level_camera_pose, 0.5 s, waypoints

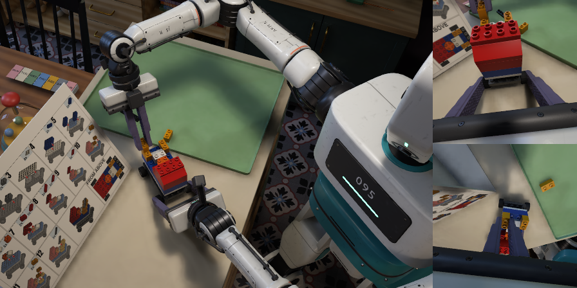R -128 993 715, 19 93 -32, 86 0 50, 15. L -48 1091 627, -39 64 66, 86 0 51, 89. Base. Camera 1110, 4 81 59, 100 -5 0
R468748429519593468586500550015 L488773407461564566586500551089 B500500500

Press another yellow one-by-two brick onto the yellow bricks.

R468748429519593468586500550032 L488773407461564566586500551080
